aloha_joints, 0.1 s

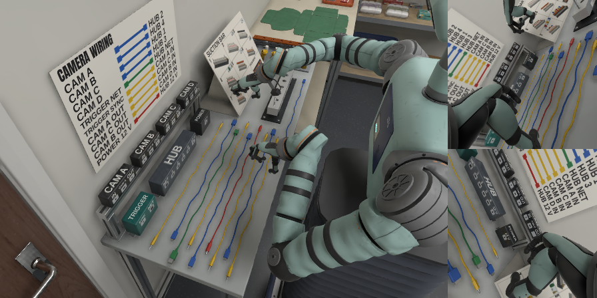R joints 44 62 -42 123 65 -100 78, 478 -251 175, 9 -24 -96, 98 17 5, 26, tips 13 13 90, 13 66 91, 5 37 63. L joints 35 16 -58 129 46 -134 97, 347 2 128, 18 11 -98, -93 35 -13, 37, tips 13 -5 96, 13 -72 95, 5 -37 63. Torso joints 328. Base. Camera 245 614 829, 24 -65 -72, -94 -34 0
[0.606, 0.286, -1.015, 2.254, 0.799, -2.341, 1.684, 0.46, 0.013, -0.005, 0.096, 0.013, -0.072, 0.095, 0.005, -0.037, 0.063, 0.761, 1.080, -0.734, 2.143, 1.140, -1.746, 1.354, 0.33, 0.013, 0.013, 0.090, 0.013, 0.066, 0.091, 0.005, 0.037, 0.063, 0.328, 0.000, 0.000, 0.000]

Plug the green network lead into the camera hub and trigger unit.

[0.576, 0.047, -1.062, 2.037, 0.744, -2.519, 1.791, 0.38, 0.013, -0.010, 0.091, 0.013, -0.068, 0.091, 0.005, -0.037, 0.063, 0.834, 1.001, -0.797, 2.045, 1.170, -1.924, 1.466, 0.25, 0.013, 0.015, 0.090, 0.014, 0.062, 0.091, 0.005, 0.037, 0.062, 0.328, 0.000, 0.000, 0.000]
